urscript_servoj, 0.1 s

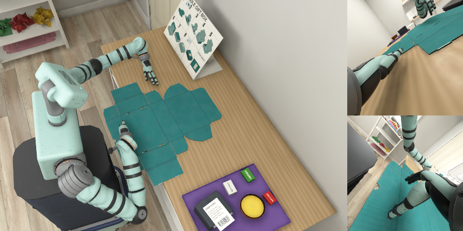R joints 43 34 -45 140 78 -83 27, 297 28 885, 2 25 -97, 10 96 26, 81, tips 13 -11 103, 18 89 104, 3 90 105. L joints 37 49 2 63 140 -121 -30, 506 374 819, -12 -32 -94, -31 91 -27, 25, tips 47 -87 63, 23 -121 81, 4 -129 86. Torso joints 192. Base. Camera 298 -733 2202, 17 51 -84, 95 -30 1
servoj([0.7559, 0.5981, -0.7842, 2.4372, 1.3667, -1.4413, 0.4781]) # right
rq_move(0) # right
set_thumb([0.013, -0.011, 0.103]) # right
set_index([0.018, 0.089, 0.104]) # right
set_middle([0.003, 0.090, 0.105]) # right
servoj([0.6532, 0.8605, 0.0307, 1.0936, 2.4446, -2.1140, -0.5288]) # left
rq_move(176) # left
set_thumb([0.047, -0.087, 0.063]) # left
set_index([0.023, -0.121, 0.081]) # left
set_middle([0.004, -0.129, 0.086]) # left
set_torso([0.192])
set_base([0.000, 0.000, 0.0000])

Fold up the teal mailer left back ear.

servoj([0.6995, 0.5612, -0.8205, 2.4077, 1.2859, -1.4179, 0.4306]) # right
set_thumb([0.012, -0.011, 0.103]) # right
set_index([0.018, 0.088, 0.104]) # right
set_middle([0.003, 0.089, 0.105]) # right
servoj([0.6515, 0.8598, 0.0316, 1.0972, 2.4421, -2.1115, -0.5291]) # left
set_thumb([0.046, -0.087, 0.062]) # left
set_base([0.000, 0.000, 0.0001])
